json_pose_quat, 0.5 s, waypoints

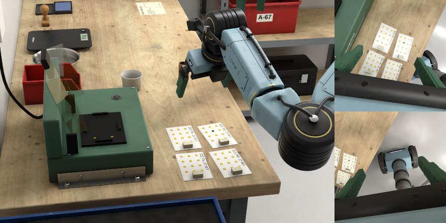R 421 23 253, 0 0 -100, 0 -100 0, 110. L 362 358 182, 37 -26 -89, -52 -85 3, 107. Camera -226 1359 789, 49 -71 -50, -82 -57 2
{"right": {"position": [0.421, 0.023, 0.253], "rotation": [0.000, -1.000, 0.000, 0.000], "gripper": 0.110}, "left": {"position": [0.362, 0.358, 0.182], "rotation": [0.079, 0.937, -0.260, 0.219], "gripper": 0.107}}

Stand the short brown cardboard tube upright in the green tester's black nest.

{"left": {"position": [0.418, 0.300, 0.137], "rotation": [0.100, 0.895, -0.330, 0.283], "gripper": 0.095}}
